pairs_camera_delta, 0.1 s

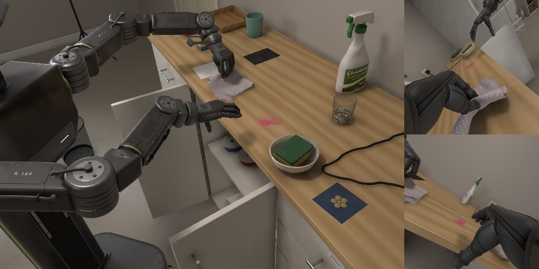R 61 -43 991, 49 45 75, 80 -58 -18, 81, tips 13 -10 103, 18 89 104, 3 90 105, -11 90 102, -24 88 86. L 80 -221 1228, 21 84 50, -46 -37 81, 0, tips 12 -28 105, 19 -40 105, 4 -42 105, -10 -38 102, -24 -40 92. Camera 1562, -13 -76 -64

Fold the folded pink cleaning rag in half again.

R: position x=+0 y=+0 z=+0 thumb thumb_x=+0 thumb_y=+0 thumb_z=+0 index index_x=+0 index_y=+0 index_z=+0 middle middle_x=+0 middle_y=+0 middle_z=+0 ring ring_x=+0 ring_y=+0 ring_z=+0 little little_x=+0 little_y=+0 little_z=+0 | L: position x=+8 y=-11 z=-52 rotation rx=+4.0 ry=-1.2 rz=+2.2 grip=-1 thumb thumb_x=+1 thumb_y=-18 thumb_z=-7 index index_x=-2 index_y=+9 index_z=-4 middle middle_x=+0 middle_y=+5 middle_z=-3 ring ring_x=+0 ring_y=+0 ring_z=+0 little little_x=+0 little_y=+0 little_z=+0
